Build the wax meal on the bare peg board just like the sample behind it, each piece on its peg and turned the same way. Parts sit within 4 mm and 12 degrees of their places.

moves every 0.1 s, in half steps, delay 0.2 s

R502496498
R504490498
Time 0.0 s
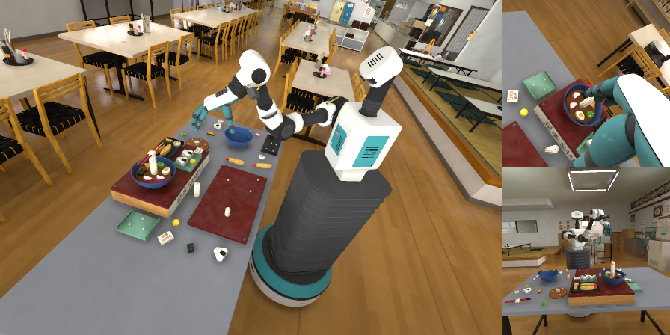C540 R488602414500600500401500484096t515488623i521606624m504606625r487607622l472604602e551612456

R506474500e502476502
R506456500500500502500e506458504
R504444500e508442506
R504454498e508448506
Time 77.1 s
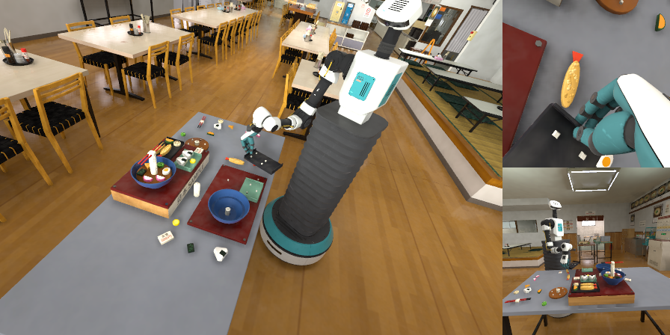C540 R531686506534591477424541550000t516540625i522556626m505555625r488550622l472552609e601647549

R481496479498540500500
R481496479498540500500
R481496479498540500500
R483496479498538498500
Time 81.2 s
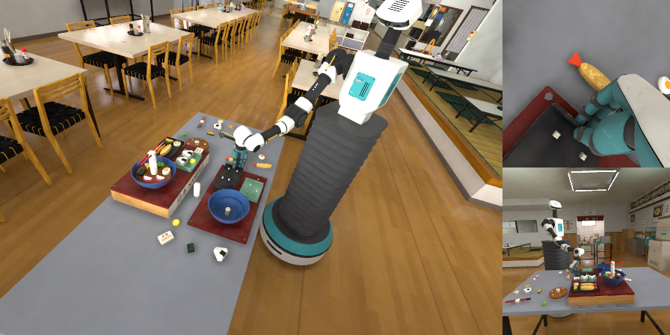C540 R513699487495594466510534594000t516540625i521555626m504554625r487550622l472552609e582629519

hold
R502496500
hold
hold
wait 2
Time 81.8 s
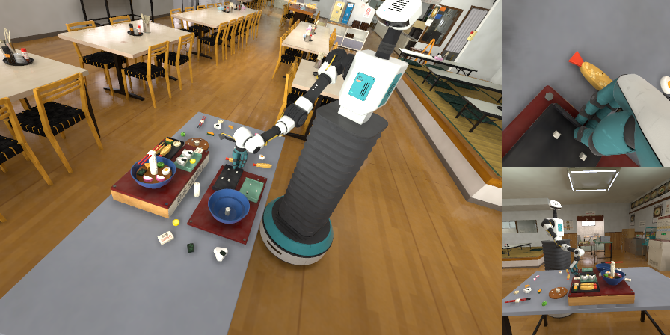C540 R513701487494594467510534594000t516540625i521555626m504554625r487550622l472552609e581629519

Rt500539478i498473485m501492496
R502496500500500500500t499527488i498482492m501495498r501498499
Rt499507498i500496499m500499500r500499500
R502492500t501499500i502502500m500501500r500502500l500502500
R504488500t502497500i503504500m500504500r500504500l500504500
R502482498t501493499i501506500m500507500r500509500l500508500
R504470498t500488499i501511500m500512500r500514500l500512500
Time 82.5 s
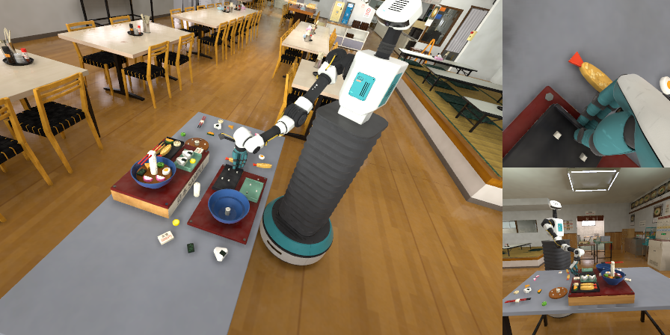C540 R513700487495594467510533594002t515538625i520557626m504554625r487550622l472553609e581629518

R504464498t499490499i501508500m500508500l500509500
R504474500t499495500i500503500l500508500
hold
Rt500501500
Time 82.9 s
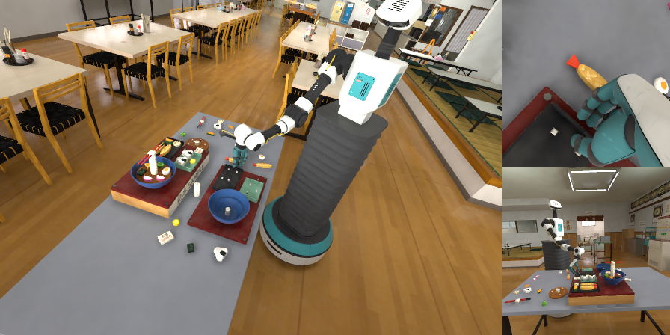C540 R513695487494594467510534594024t515527624i521567626m504566625r487564622l472565609e582630519

R502496500t500501500
hold
R502486500
R502476500
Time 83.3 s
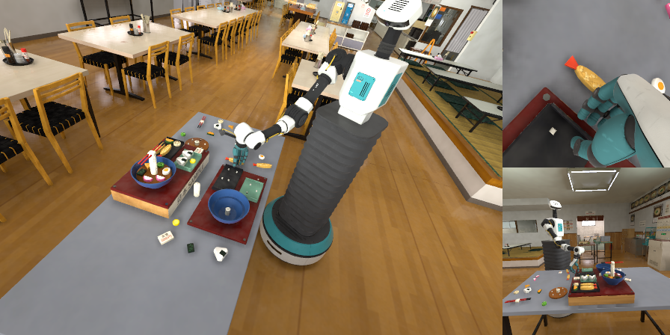C540 R513695487494594467510534594022t515528624i521566626m504566625r487565622l472568609e582630519

R502458498
R504446498
R504444498
R504456500
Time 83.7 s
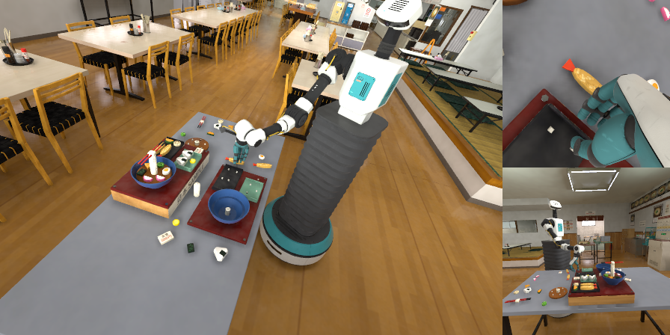C540 R513688487494594467510534594022t515528624i521566626m504566625r487565622l472568609e582630520

R502472500
hold
hold
hold
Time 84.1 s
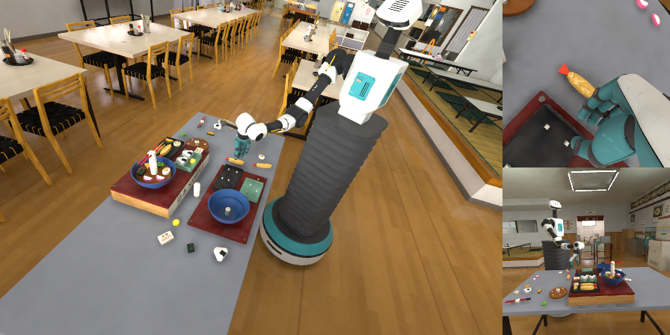C540 R513682487494594467510534594022t515528624i521566626m504566625r487565622l472568609e582630520

hold
Rt500494501i501508501m500504501r500498499
Rt500481502i502521502m501515502r501486490l502492497
Rt500468500i502534500m501529502r502475471l506477485
Rt500467498i502532497m502532500r503478457l507471466
Rt500476497m502527498r502488460l505479458
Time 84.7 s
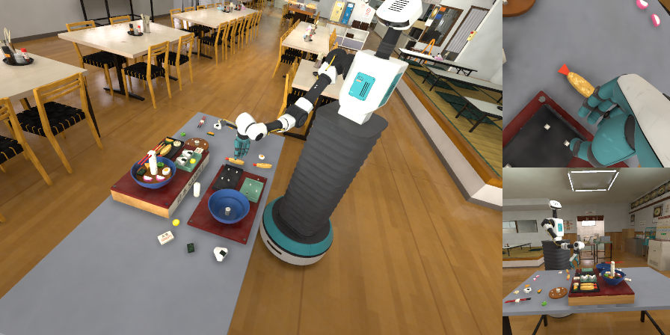C540 R513682487494594467510534594035t515522625i522574627m504570626r487561619l472566609e582630520

Rr500498477l501493469
Rr500500491l500501483
Rr500499496l500501496
Rr501500498l501500498
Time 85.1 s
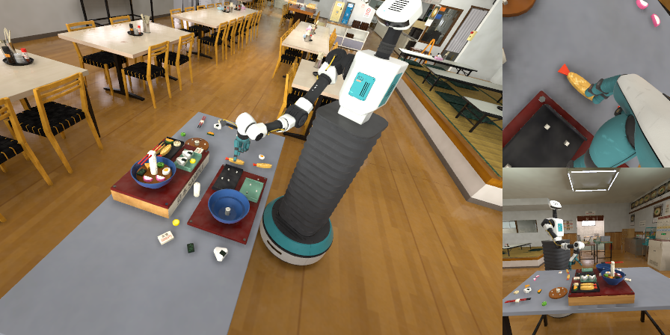C540 R513682487495594467510534594096t515489623i524605624m506606625r490539571l479538564e582630520

R502496502t500510501i500492501m500494500r500501496l500500498
R499498512500494500500t500516501i500483501m500488500
R493500528502486500500t500515501m500488500
R485502549504476500500t500512500i500487500m500488500
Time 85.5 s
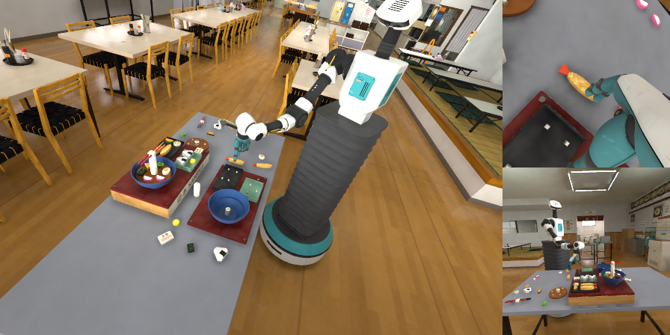C540 R513682487495594467509534594094t515493624i523601625m506604625r490539567l479538560e582631520

R478502567506468500500t500506500i500494500m500488500
R473506587508458500500t500503500i500499500m500493500
R469508600510450501500t500513499i500494500r500501499l500501499
R466508608512446503500t500503500i500497500m500496500r500501500l500501500
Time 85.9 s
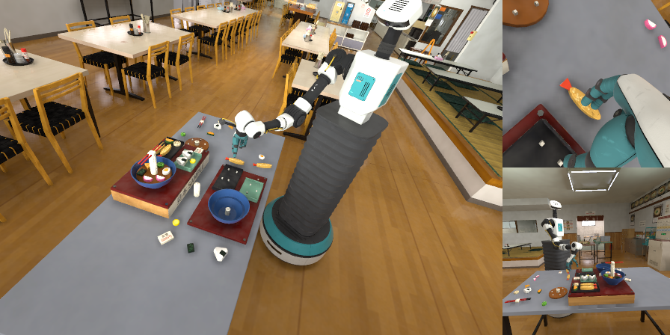C540 R509683497501595469492531595064t515507624i523585625m506588625r490540566l479539560e581634530

R464508610512444505500t501511499i500493500m500494499r500500499l500500499
R464508608510446505500t500497500i500501500m500497500r500500501l500500501
R466508610510446505500i500501500
R466508608508446506500
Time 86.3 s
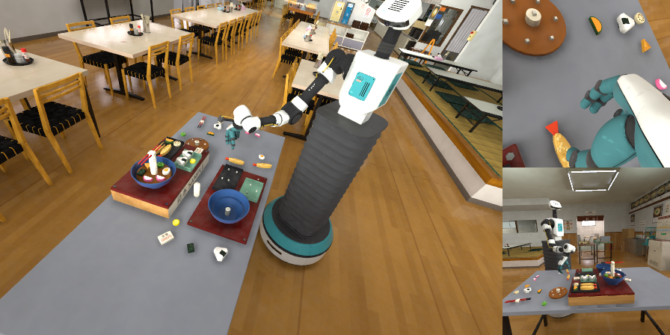C540 R502686519509597478457523587051t515516624i523581625m506582625r490540566l478539559e581639549

R466508610508444508500
R466508610508446508500
R468508610508446508500
R466508610505446510500
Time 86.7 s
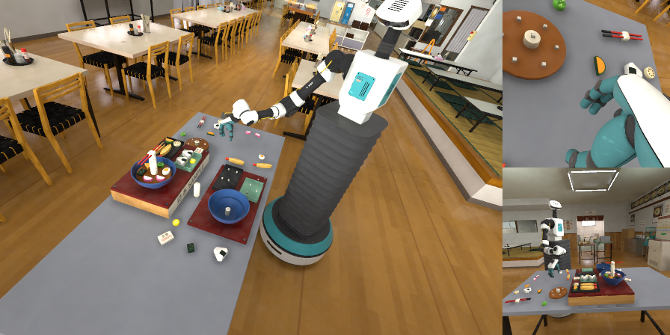C540 R495688542512599488426517566056t515512624i523582625m506583625r490540567l478539560e580637572

R466508608503444510500
R466508610503446510500
R468508608503448510500
R471508603501450510500
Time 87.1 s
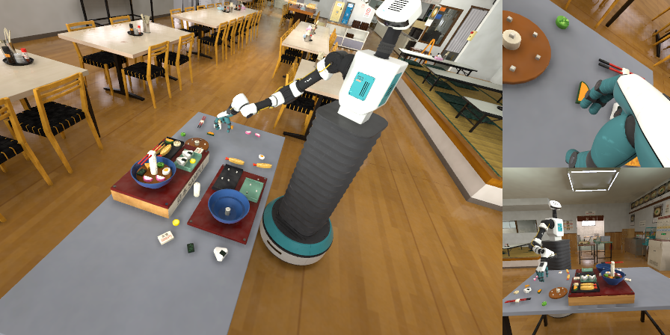C540 R488691564509600496406510533056t515512624i523582625m506583625r490540567l478539560e580626596

R473508593501454510500
R478504577500462508500
R483502561500470508500
R488500543500480506500
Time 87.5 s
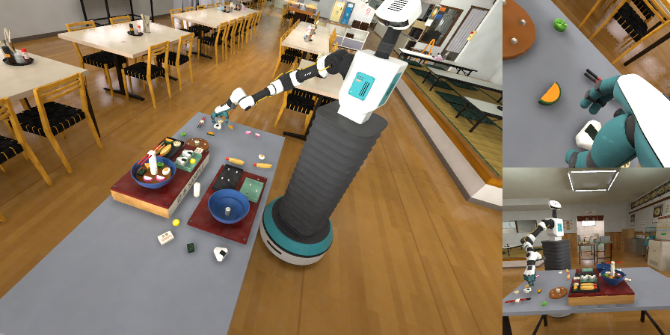C540 R482693585503600500400503500056t515512624i523582625m506583625r490540567l478539560e578615608

R493500528500486504500
R497496512
R500496502
hold
